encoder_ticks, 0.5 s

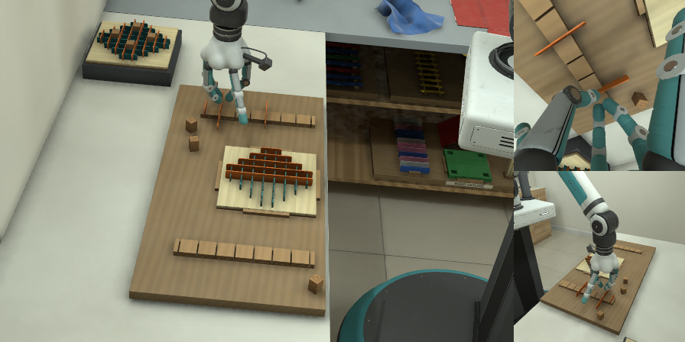R joints -1 48 89 1 43 -18, 657 10 85, 0 1 -100, 95 31 0, 9, tips 0 -12 146, 113 -37 129, 8 10 147, -8 9 146, -111 -36 131. Torso joints 710. Camera 292 1443 1068, 15 -77 -63, -97 -25 7
2039,2594,3056,2054,2539,1844,9,0,-12,146,113,-37,129,8,10,147,-8,9,146,-111,-36,131,710

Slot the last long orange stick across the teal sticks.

2051,2649,3018,2051,2522,1917,9,0,-12,146,113,-36,129,8,10,147,-8,10,147,-113,-37,129,710
